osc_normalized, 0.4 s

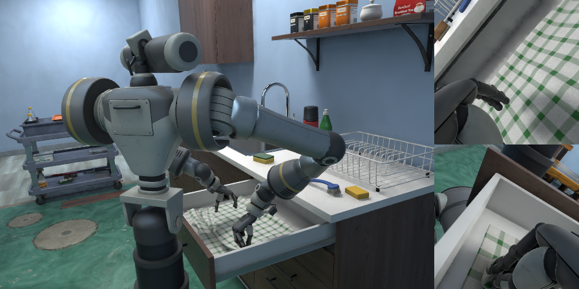R 259 -190 803, -14 -10 -98, -57 82 0, 0, tips 12 30 105, 20 39 104, 5 38 105, -8 36 47, -18 35 43. L 495 -39 821, 5 6 -100, -71 71 1, 75, tips 12 4 104, 20 -83 105, 5 -83 105, -8 -34 56, -18 -33 50. Camera -672 -493 1425, 90 37 -25, 36 -93 -6

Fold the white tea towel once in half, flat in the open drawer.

[0.000, 0.000, 0.000, 0.000, 0.000, 0.000, 1.00, 0.000, 0.000, 0.000, 0.000, 0.000, 0.000, 0.000, 0.000, 0.000, 0.000, 0.000, 0.000, 0.000, 0.000, 0.000, 0.047, 0.420, 0.005, 0.065, -0.035, 0.085, -0.85, 0.000, 0.000, 0.000, 0.000, 0.000, 0.000, 0.000, 0.000, 0.000, 0.000, 0.000, 0.000, 0.000, 0.000, 0.000]
